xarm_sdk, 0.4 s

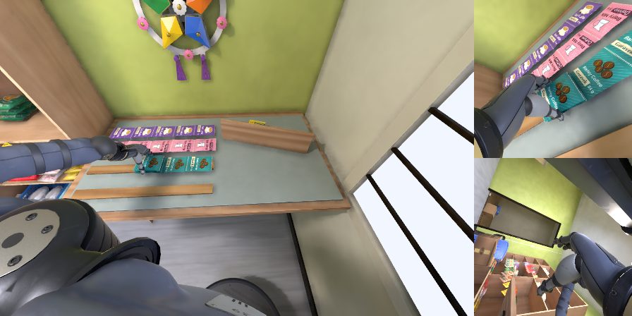R -10 203 -26, 7 100 0, -94 7 33, 96, tips 15 -12 123, 21 106 124, 4 106 125, -13 107 122, -28 104 102. L 362 576 43, -4 -2 -100, -89 -46 5, 77, tips 15 -18 128, 21 -111 122, 4 -109 124, -13 -111 121, -27 -93 108. Base. Head 26 49. Camera 121 34 604, 60 29 -75, 44 -90 0
right.set_servo_cartesian([-10.2, 203.4, -25.8, 90.8, 70.8, 176.7])
right.set_gripper_position(850)
right.move_thumb(15.0, -12.0, 123.1)
right.move_index(21.1, 105.7, 124.2)
right.move_middle(4.0, 106.2, 125.3)
right.move_ring(-12.5, 106.7, 121.6)
right.move_little(-28.2, 104.4, 102.2)
left.set_servo_cartesian([362.4, 575.7, 42.7, 177.3, -0.1, -62.5])
left.set_gripper_position(683)
left.move_thumb(14.5, -17.6, 127.9)
left.move_index(21.2, -110.5, 121.6)
left.move_middle(3.8, -108.8, 123.8)
left.move_ring(-12.7, -110.7, 120.5)
left.move_little(-27.4, -92.8, 107.5)
base.move(0.0, 0.0, 0.0)
head.move(25.8, 48.6)

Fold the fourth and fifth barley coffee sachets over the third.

right.set_servo_cartesian([-10.1, 203.2, -25.8, 90.8, 70.9, 176.7])
right.move_thumb(14.9, -11.9, 123.1)
right.move_index(21.1, 105.6, 124.3)
right.move_middle(3.9, 106.2, 125.3)
right.move_ring(-12.6, 106.7, 121.6)
right.move_little(-28.2, 104.3, 102.2)
left.set_servo_cartesian([360.6, 574.9, 41.5, 177.0, -0.6, -62.9])
left.set_gripper_position(551)
left.move_thumb(14.6, -43.7, 125.1)
left.move_index(21.2, -99.5, 124.6)
left.move_middle(3.6, -97.9, 124.8)
left.move_ring(-12.6, -107.8, 121.5)
left.move_little(-27.5, -91.8, 108.5)
base.move(-0.2, 0.0, 0.0)
